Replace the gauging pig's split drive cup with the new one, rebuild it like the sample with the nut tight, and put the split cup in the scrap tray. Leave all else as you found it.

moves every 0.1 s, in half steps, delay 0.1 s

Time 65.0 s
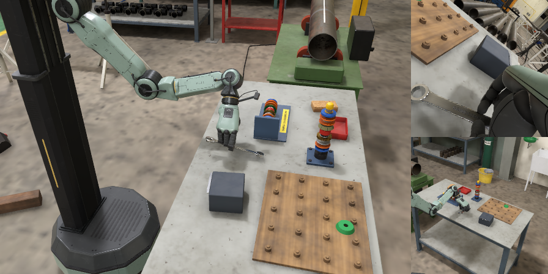C534 R523718547501600494477494403005t522537629i524569631m508554577r487552568e440673596

R504498501501522502500
R502498499501510502500
R500498500500502500500
hold
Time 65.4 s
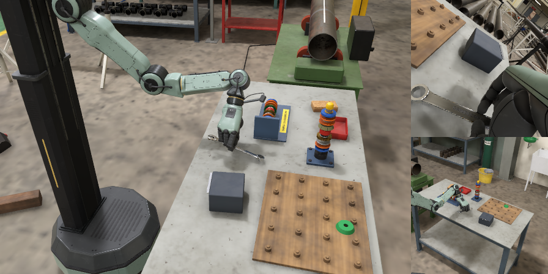C534 R524718547499600494463494407005t522537629i524569631m508554577r487552568e446667595

hold
hold
R500514500498504494500
R499530498495508487500
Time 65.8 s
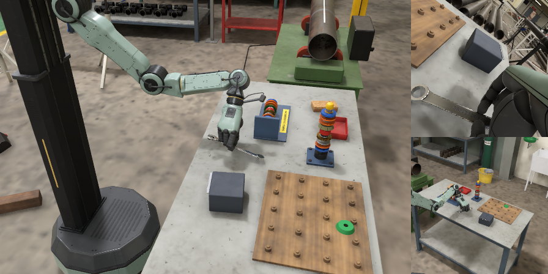C534 R524718547500600493463494407005t522537629i524569631m508554577r487552568e446667595

R499538498493510486500
R500534500493510487500
R500528500497506491500
R499522498
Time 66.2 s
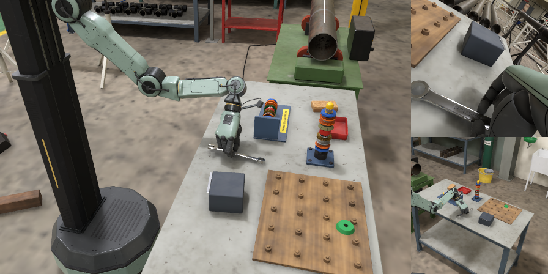C534 R525726547509599489456494410005t522537629i524569631m508554577r487552568e444670596

R499510498t502509496m500500499
R500504500t502507497i501495498
Rt500502499i500498499
Rt500499500i500500499m500500501
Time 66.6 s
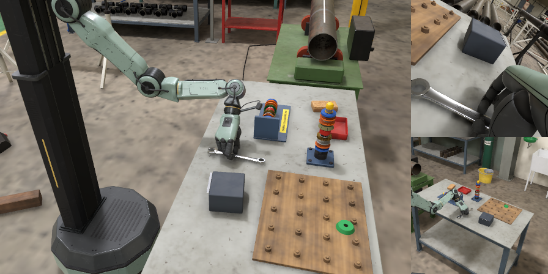C534 R525728547511599489456494410005t522538629i524570632m508554576r487552568e443671596

hold
Rt500498501i500500499
Rt500498501i500501500
R501498502t500496500i500503499
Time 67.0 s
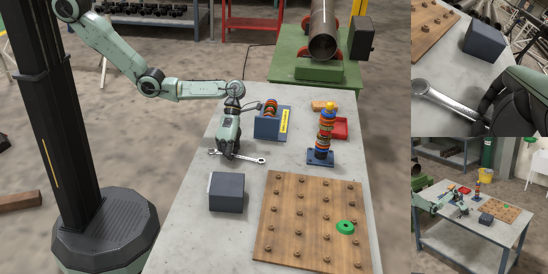C534 R525729547510599489456494410008t522536629i524571631m508554577r487552568e443671596

Rt500494500i499508499m500499503r500499503
Rt500494500i499509499m500499507r500498507
Rt500497500m500500507r500497508
R499500498t500501499m500500507r500498507
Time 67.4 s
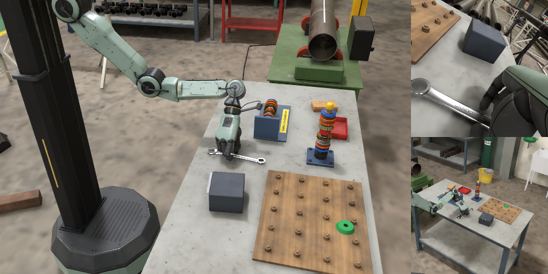C534 R525728547510599488456494410017t522530629i523580630m508553582r487550573e443671596

Rm500500506r500499505
hold
hold
R500478500r500500501
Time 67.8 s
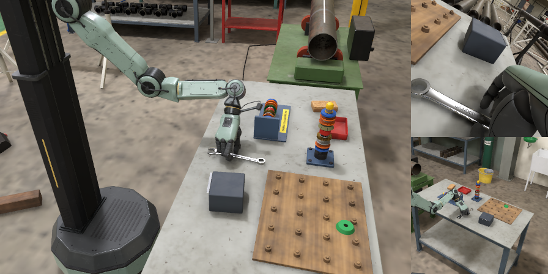C534 R525729547510599489456494410016t522532628i523581630m508553589r487548579e443671596

R500458500500498500500
R500462500501484502500
R497474499499472504500
R499484498499466504500
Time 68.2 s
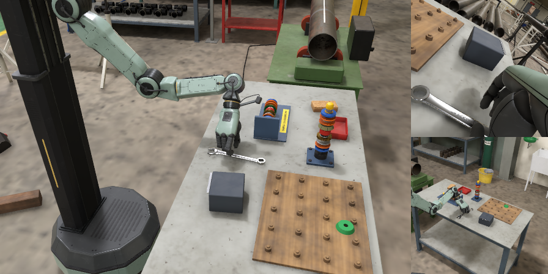C534 R525721547510599490464494407016t522532628i523581630m508553589r487548580e442672596

R500492500502464506500
R500496500502462506500
R500496500501462504500
R500498500501464504500
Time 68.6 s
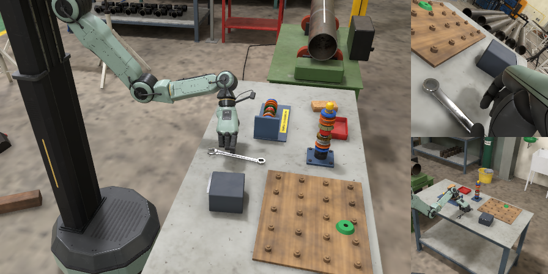C534 R524719547508599493491494401016t522532628i523581630m508553589r487548580e435677597

R500498500501464504500
R500498500501464504500
R500498500501464504500
R500498500501464504500
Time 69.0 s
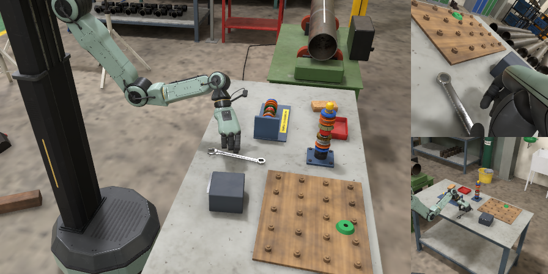C534 R524719547506600496520495402016t522532628i523581630m508553589r487548580e429681596

R498500501501464502500
R498500501501464502500
R500498500501464502500
R500498500501464502500
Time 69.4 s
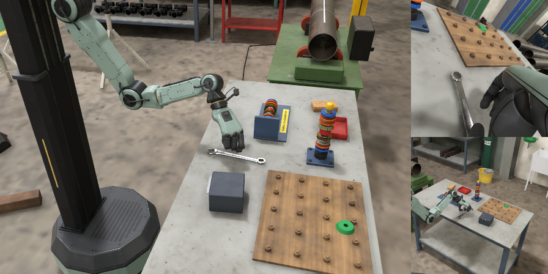C534 R523719548504600498547496412016t522532628i523581630m508553589r487548580e424684595

R500498500501464502500
R499498498501464502500
R500498500501464502500
R500498500501464502500
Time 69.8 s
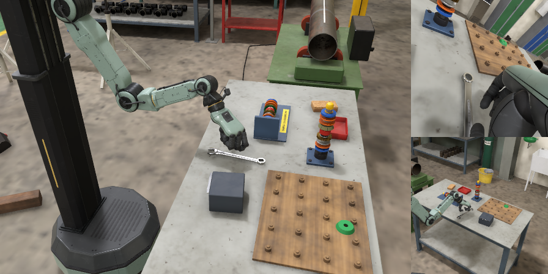C534 R523718548503600499570498428016t522532628i523581630m508553589r487548580e421685593

R500498500500462500500
R498498501500462500500
R498498501502464499500
R500498500502464499500
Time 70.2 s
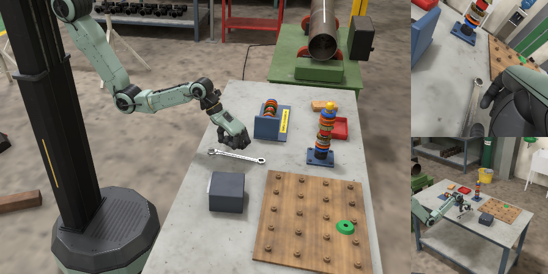C534 R522718548502600500587498452016t522532628i523581630m508553589r487548580e419686590

R500498500500464500500
R500498500500464500500
R500500500502464499500
R497500499502464499500
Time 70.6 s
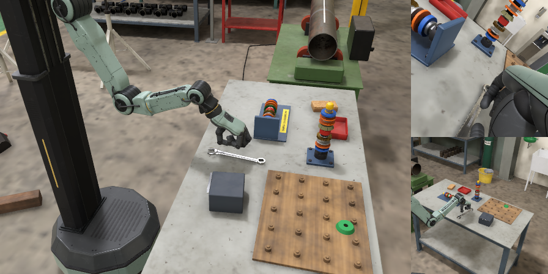C534 R522718548502600500598498478016t522532628i523581630m508553589r487548580e419685587

R498498501502464499500
R500498500502464499500
R500498500500464500500
R498498501500464500500
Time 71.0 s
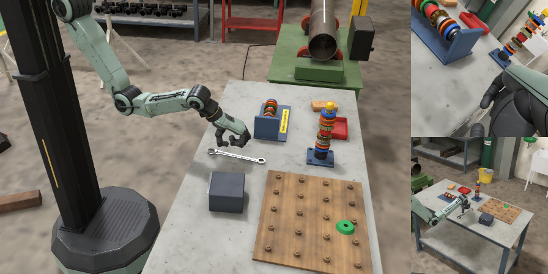C534 R522717548502600501600498506016t522532628i523581630m508553589r487548580e421683582

R500498500502464499500
R500498500502462499500
R499498498502462499500
R498498501502464499500
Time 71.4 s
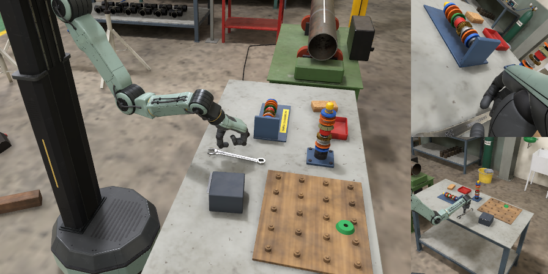C534 R522717547502600502592497538016t522532628i523581630m508553589r487548580e425678576

R498498501502464499500
R498498501501464497500
R500498500501464497500
R500498500500464500500
